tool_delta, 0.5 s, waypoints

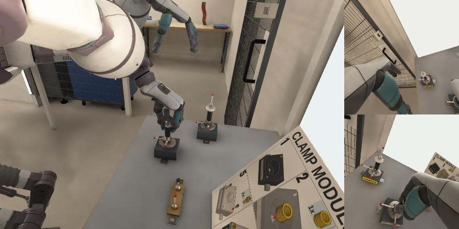R 1 387 558, 0 100 0, 91 0 -41, 3, tips 23 41 153, 24 73 154, 9 56 79. L 17 162 734, 0 100 0, -97 0 -24, 119, tips 21 14 152, 30 -130 154, 6 -130 154. Base. Camera 496, 2 52 86, 100 -3 0

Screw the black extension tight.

R500500500500500500507t500495500i499505500m500500500 L500500500 B500500500
